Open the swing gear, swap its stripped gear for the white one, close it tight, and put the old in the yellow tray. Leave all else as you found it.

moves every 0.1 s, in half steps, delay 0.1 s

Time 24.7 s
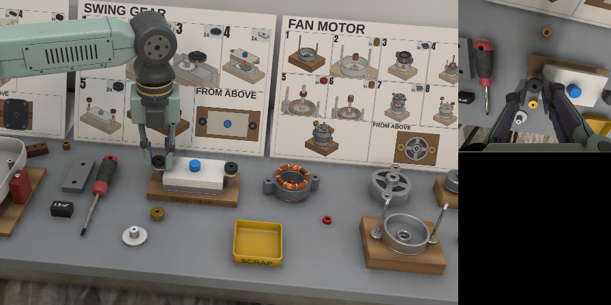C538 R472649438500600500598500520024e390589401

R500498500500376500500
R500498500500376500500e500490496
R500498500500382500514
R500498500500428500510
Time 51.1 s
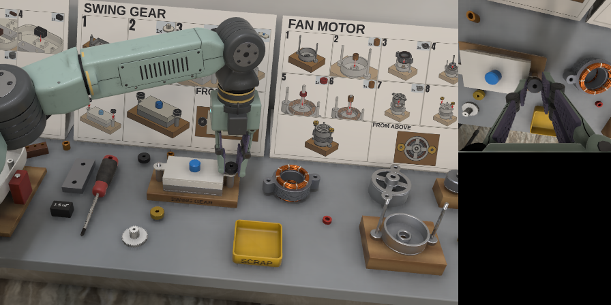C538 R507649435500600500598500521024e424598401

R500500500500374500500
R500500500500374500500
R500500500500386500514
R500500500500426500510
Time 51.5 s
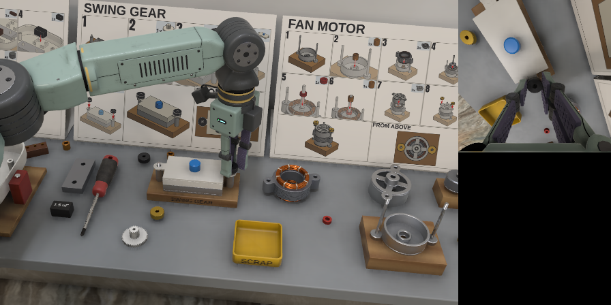C538 R507649435500600500544500590024e424596401

R500500500500470500500
hold
hold
hold
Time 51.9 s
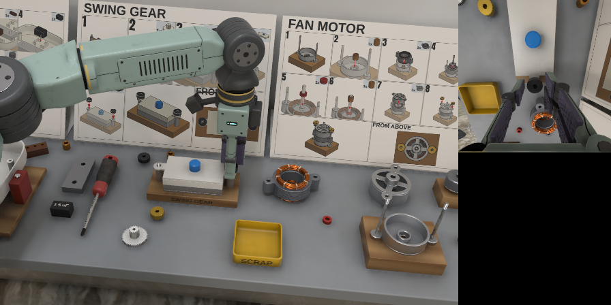C538 R507649435500600500513500599034e424595401

hold
R500500500500550500500
R500500500500600500500
R500500500501620502500
R500500500500620500500
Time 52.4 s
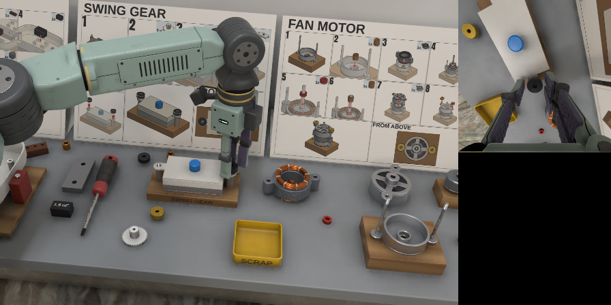C538 R507649435500600500555500583034e424596401

R500500500500622500500
R498500501502622499500
R500500500500624500500
R500500500500624500500
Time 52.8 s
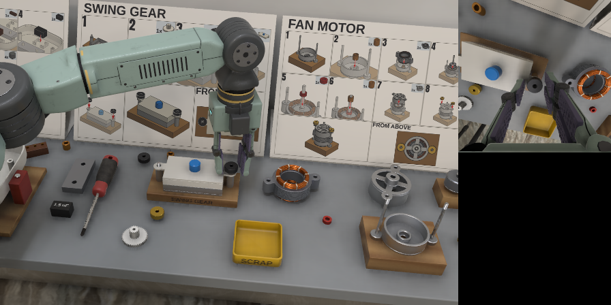C538 R507649435500600500600500509034e423598401

R500502500500624500500
R500500500500626500500
R500500500500622500500
R500500500500622500500
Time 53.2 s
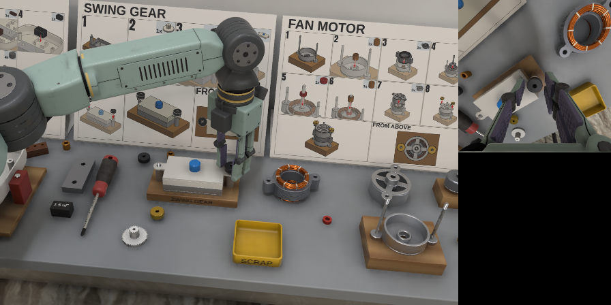C538 R507649435500600500569500428034e424600402

R500500500500622500500
R500500500500622500500
R500500500500622500500
R500500500500622500500
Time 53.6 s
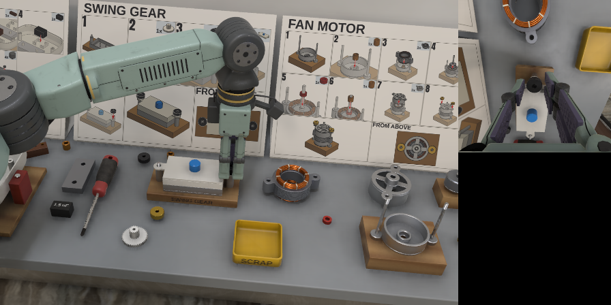C538 R507649435500600500488500401034e424601402

R502500499500624500500
R502500499500624500500
R500500500500622500500
R500500500500624500500
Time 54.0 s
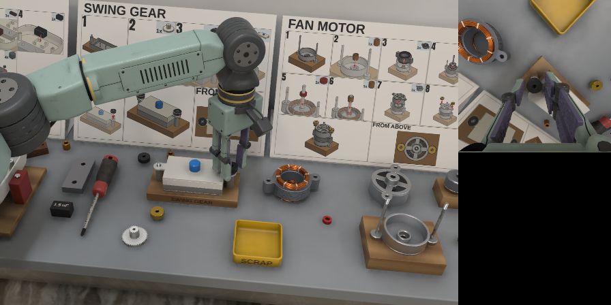C538 R507649435500600500415500448034e424602402

R500500500500624500500
R500500500500620500500
R500500500500622500500
R500500500500616500481
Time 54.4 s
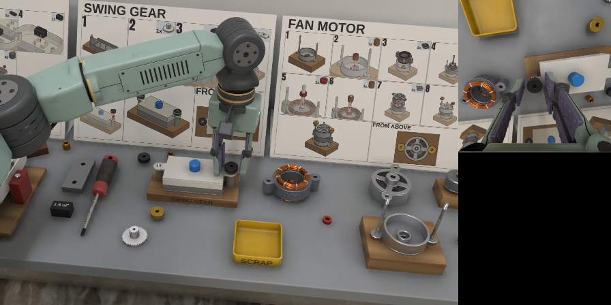C538 R507649435500600500406500534034e424603402

R500500500500576500500
R500500500500524500500
R500500500500456500500e500506500
R500500500500404500500
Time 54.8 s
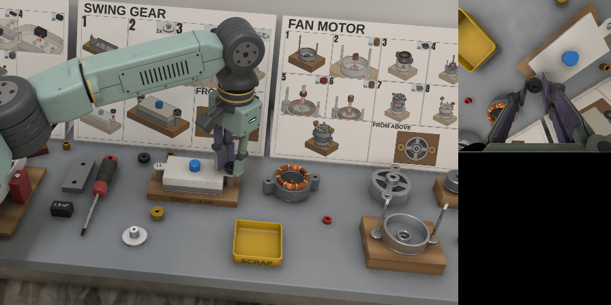C538 R507649435500600500427500568024e424604402

R500500500500380500500
R500500500500378500500
R500500500500376500500
R500500500500376500500
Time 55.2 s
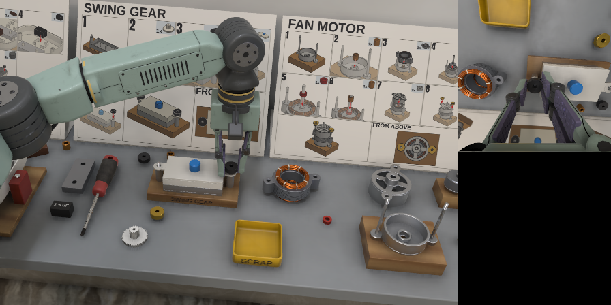C538 R507649435500600500400500490024e424604402

R500500500500376500500
R500500500500374500500
R500500500500374500500
R498500501500374500500
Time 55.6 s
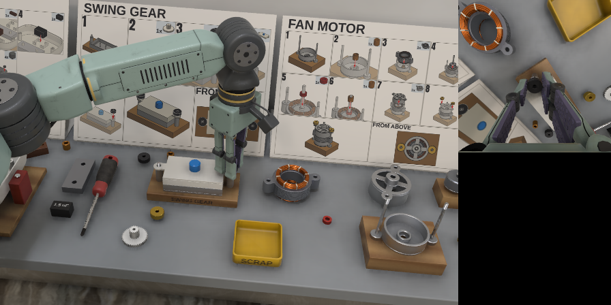C538 R507649435500600500446500416024e424602402

R500500500500376500500
R499500498500378500500
R499500498500378500500e498500501
R499500498500376500500
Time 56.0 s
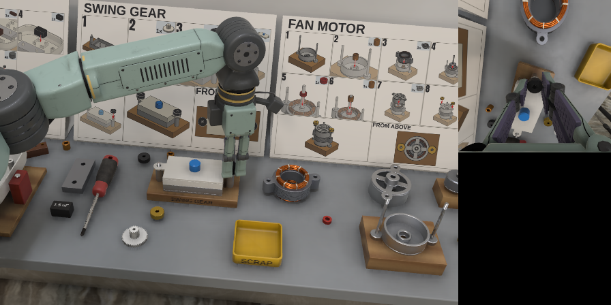C538 R507649436500600500532500405024e424601402

R499500498500374500500
R499500498500376500500
R499500498500376500500
R499500498500376500500
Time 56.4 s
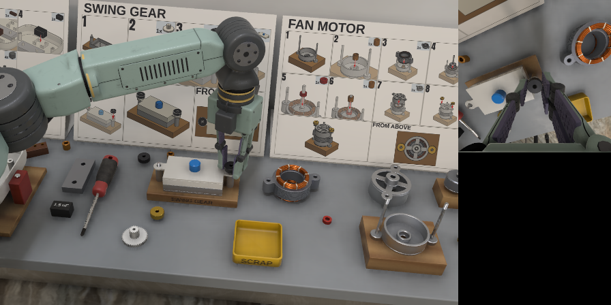C538 R507649436500600500594500466024e424600402

R499500498500376500500
R500500500500376500500
R502500499500376500500
R502500499500378500500
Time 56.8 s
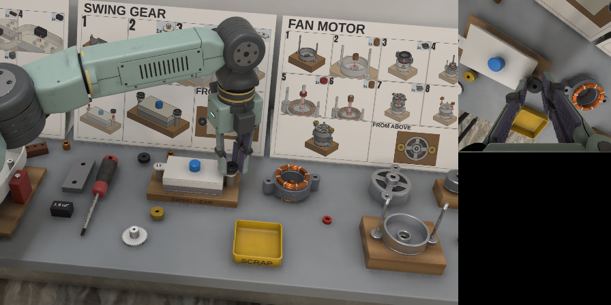C538 R507649436500600500585500552024e424598401

R502500499500376500500
R500500500500384500515
R500500500500424500510
R500500500500472500500
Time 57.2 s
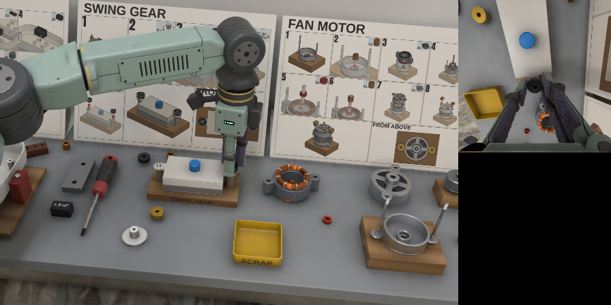C538 R507649435500600500517500599026e424596401

hold
hold
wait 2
R500500500500550500500
R500500500500600500500
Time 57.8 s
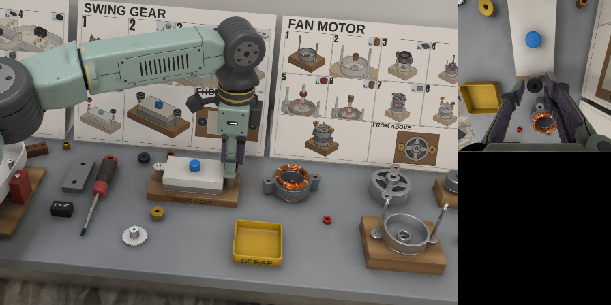C538 R507649435500600500512500599034e424595401

R500500500500622500500
R500500500500622500500
R500500500500622500500
R500500500500622500500
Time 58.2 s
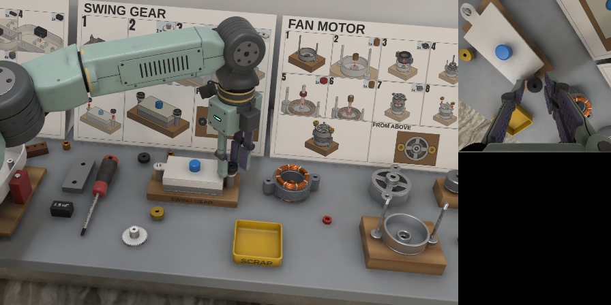C538 R507649435500600500579500561034e424597401

R500500500500622500500
R500500500500624500500
R500500500500624500500
R500500500500622500500
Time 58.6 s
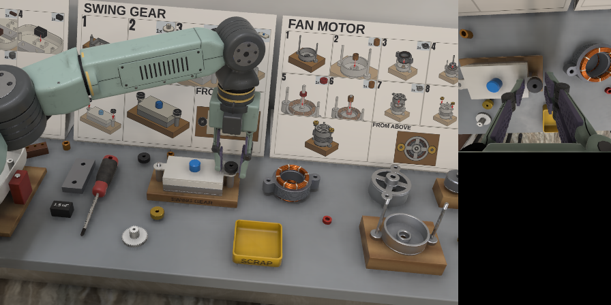C538 R507649435500600500597500476034e424599401

R500502500500624500500
R500502500500622500500
R500500500500622500500
R500498500500622500500
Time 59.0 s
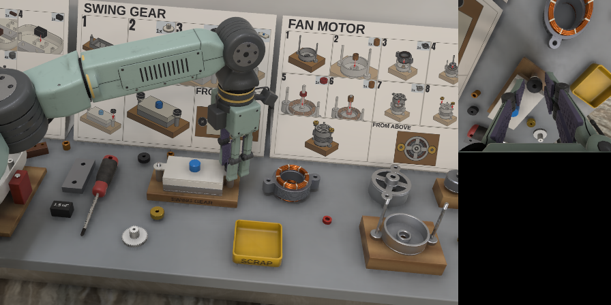C538 R507649435500600500542500409034e424601402

R500500500500624500500
R500500500500622500500
R500500500500622500500
R500500500500624500500
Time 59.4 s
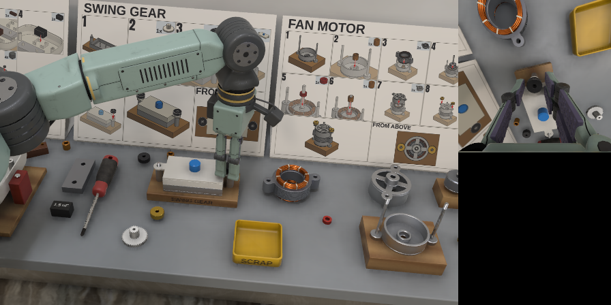C538 R507649435500600500457500410034e424602402

R500500500500626500500
R500500500500624500500
R500500500500624500500
R500500500500622500500
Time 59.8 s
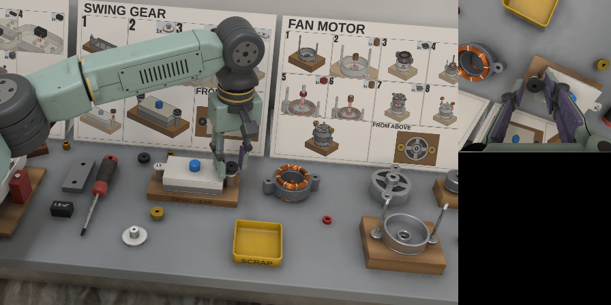C538 R507649435500600500402500478034e424603402

R500500500500622500500
R500500500500614500481
R502500499500578500500
R502500499500522500500
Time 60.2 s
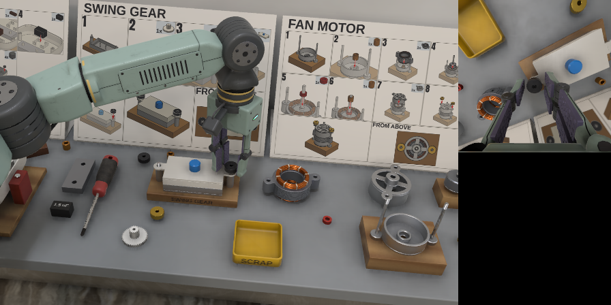C538 R507649435500600500421500562034e424604402

R500500500500456500500
R500500500500406500500e500502500
R500500500500382500500
R500500500500374500500
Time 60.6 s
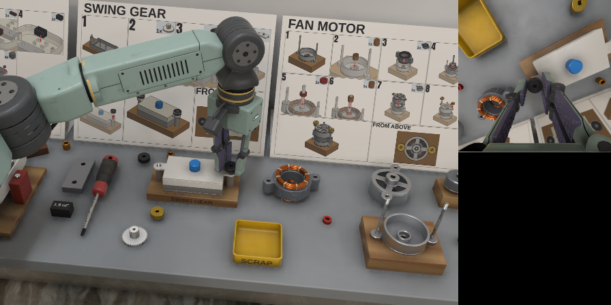C538 R507649435500600500410500544024e424604402

R500500500500374500500
R500500500500376500500
R500500500500378500500
R500500500500378500500
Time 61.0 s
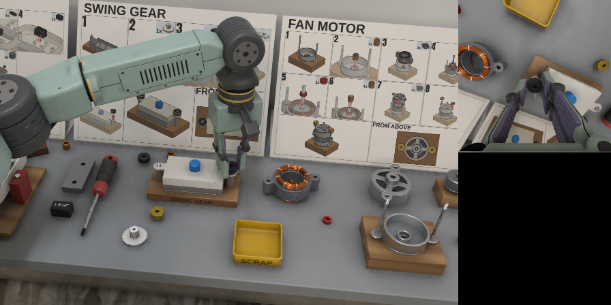C538 R507649435500600500410500456024e424603402

R500500500500376500500
R500500500500376500500
R500500500500374500500
R500500500500374500500e500500500
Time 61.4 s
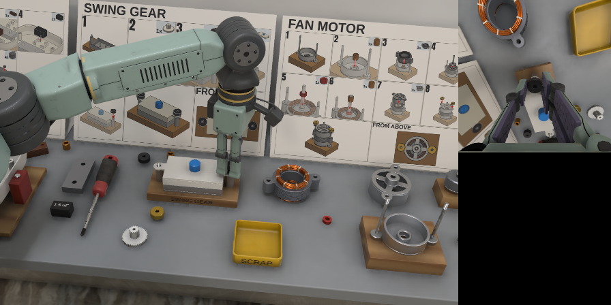C538 R507649435500600500477500403024e424602402

R499500498500378500500
R499500498500376500500
R499500498500376500500
R499500498500378500500
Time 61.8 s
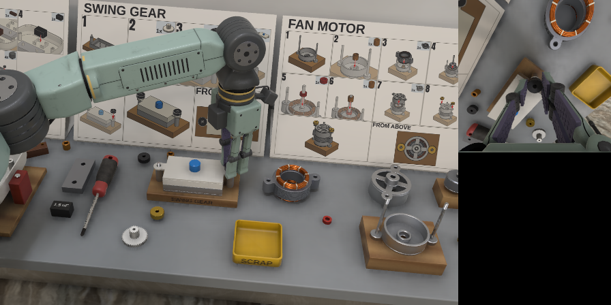C538 R507649436500600500563500422024e424601402

R499500498500378500500
R499500498500374500500
R500500500500378500500
R500500500500374500500
